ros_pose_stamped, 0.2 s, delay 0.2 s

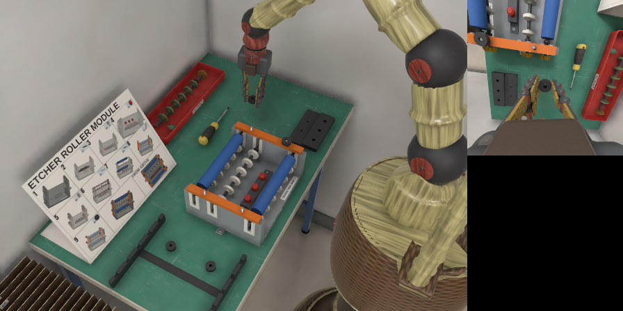R 589 -215 169, 1 0 -100, 98 18 1, 27. Base. Camera 95 818 1232, 31 -57 -76, -88 -48 0
pose: {position: {x: 0.5887, y: -0.2151, z: 0.1692}, orientation: {x: 0.641, y: 0.767, z: 0.001, w: 0.003}}
gripper: {position: 0.0269}
base: {forward: 0.0000, left: 0.0000, turn_left: 0.000}

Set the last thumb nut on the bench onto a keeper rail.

pose: {position: {x: 0.5798, y: -0.1960, z: 0.1908}, orientation: {x: 0.528, y: 0.849, z: 0.003, w: -0.001}}
gripper: {position: 0.0177}
base: {forward: -0.0001, left: 0.0000, turn_left: 0.000}
